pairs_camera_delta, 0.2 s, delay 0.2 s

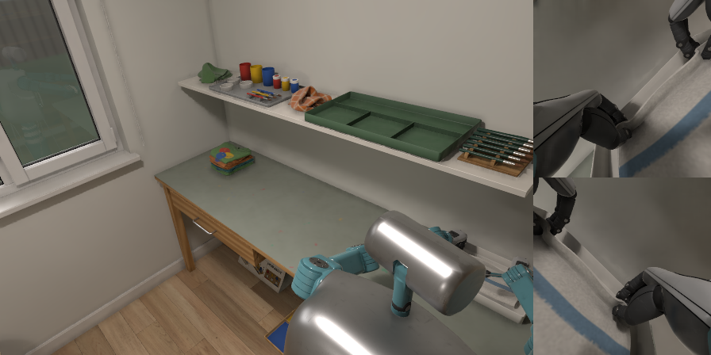R 869 351 1274, 31 64 70, 60 -70 38, 0, tips 16 42 123, 23 56 126, 4 54 125. L 738 282 1404, 36 67 65, -73 64 -25, 1, tips 15 -41 123, 20 -58 126, 3 -56 125. Base. Camera 1875, -9 -85 -52

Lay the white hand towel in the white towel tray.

R: position x=+4 y=-6 z=+2 rotation rx=+1.1 ry=+0.5 rz=-1.0 grip=+18 thumb thumb_x=-1 thumb_y=-15 thumb_z=+2 index index_x=-2 index_y=+7 index_z=-1 middle middle_x=+0 middle_y=+10 middle_z=+0 | L: position x=+4 y=-5 z=+3 rotation rx=+0.6 ry=+0.1 rz=-1.1 grip=+22 thumb thumb_x=+0 thumb_y=+16 thumb_z=+2 index index_x=+1 index_y=-7 index_z=+0 middle middle_x=+2 middle_y=-10 middle_z=+0 | base forward=+0 left=+0 turn_left=+0.0
